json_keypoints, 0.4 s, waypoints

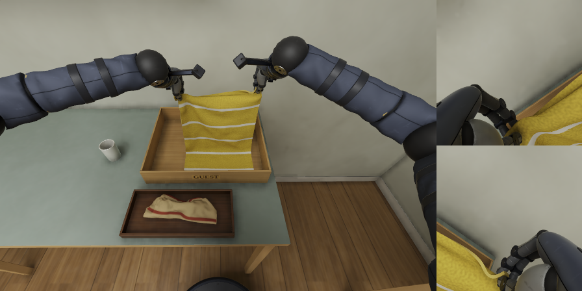R 674 -135 335, 21 0 -98, 98 0 21, 0, tips 19 44 123, 25 54 125, 7 51 123, -10 43 56, -22 42 51. L 673 133 310, 21 0 -98, -98 -1 -21, 1, tips 19 -41 123, 23 -59 126, 5 -56 124, -10 -43 56, -22 -42 51. Base. Head 0 49. Camera 129 0 676, 66 0 -75, 0 -100 0
{"right": {"points": [648.6, -135.4, 452.7, 663.8, -135.5, 333.3, 683.4, -135.4, 337.5], "thumb": [18.6, 43.9, 122.9], "index": [24.8, 54.5, 125.3], "middle": [6.8, 51.3, 123.2], "ring": [-10.5, 42.7, 55.8], "little": [-22.1, 42.0, 51.1]}, "left": {"points": [647.9, 133.3, 427.0, 662.6, 133.2, 307.4, 683.3, 133.4, 311.8], "thumb": [18.8, -40.9, 122.5], "index": [23.1, -58.5, 125.5], "middle": [4.8, -55.7, 124.4], "ring": [-10.0, -43.0, 56.3], "little": [-22.2, -42.2, 51.1]}, "base": [0.0, 0.0, 0.000], "head": [-0.001, 0.850]}

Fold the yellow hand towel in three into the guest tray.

{"right": {"points": [625.7, -135.2, 427.8, 641.0, -135.2, 308.3, 660.5, -135.1, 312.5], "thumb": [18.2, 64.0, 112.8], "index": [20.9, 42.8, 120.0], "middle": [5.7, 44.5, 119.5], "ring": [-10.2, 42.6, 56.1], "little": [-21.6, 42.0, 51.1]}, "left": {"points": [625.6, 133.7, 401.8, 640.5, 133.7, 282.3, 660.5, 133.8, 286.6], "thumb": [17.8, -60.3, 113.8], "index": [21.0, -44.8, 120.2], "middle": [5.0, -46.1, 119.4], "ring": [-10.4, -42.6, 57.0], "little": [-21.9, -42.2, 51.1]}}
